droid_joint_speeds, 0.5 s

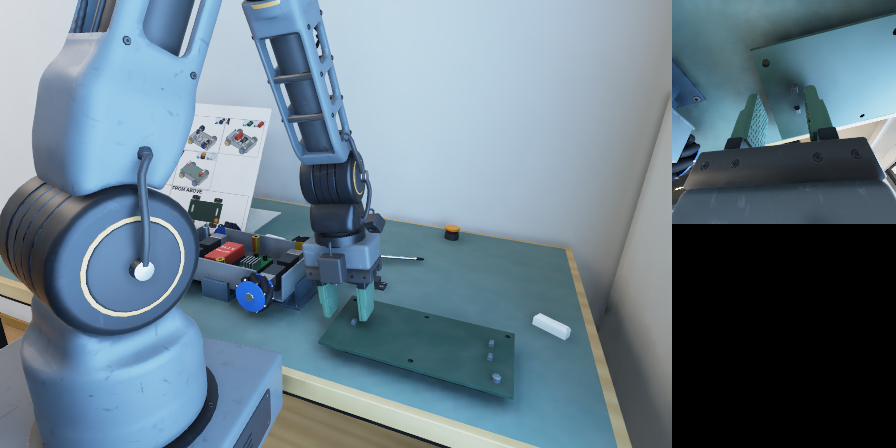R joints 24 15 140 -22 24 3, 322 -148 39, -2 -16 -99, -12 -98 16, 43. Torso joints 516. Base. Camera -190 -256 362, 91 23 -35, 26 -97 3

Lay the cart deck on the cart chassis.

[0.00, 0.03, 0.00, -0.02, -0.03, 0.03, 0.54, 0.000, 0.000, 0.000, 0.000]
